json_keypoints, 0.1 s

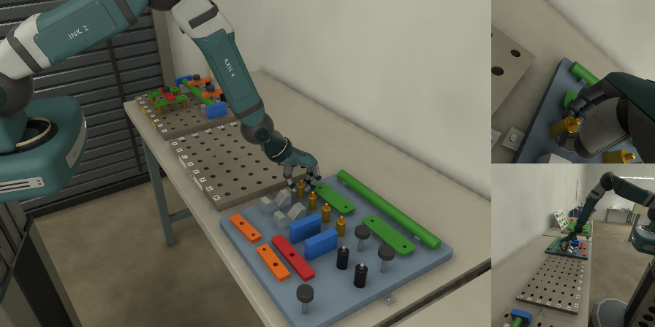R 642 62 908, 0 0 -100, 100 8 0, 15, tips 16 33 123, 24 63 125, 6 62 124. Base. Camera 370 -730 1529, 14 83 -54, 98 -20 -6
{"arm": {"points": [641.6, 61.9, 1028.0, 624.4, 60.1, 908.0, 658.8, 63.0, 908.0], "thumb": [15.6, 33.1, 123.5], "index": [23.8, 63.2, 124.9], "middle": [6.0, 62.1, 124.1]}, "base": [0.0, 0.0, 0.000]}

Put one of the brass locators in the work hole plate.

{"arm": {"points": [641.6, 61.7, 1028.9, 631.6, 60.7, 908.9, 651.6, 62.5, 908.9], "thumb": [19.1, 63.3, 109.5], "index": [20.9, 47.3, 119.0], "middle": [5.3, 47.8, 117.4]}}
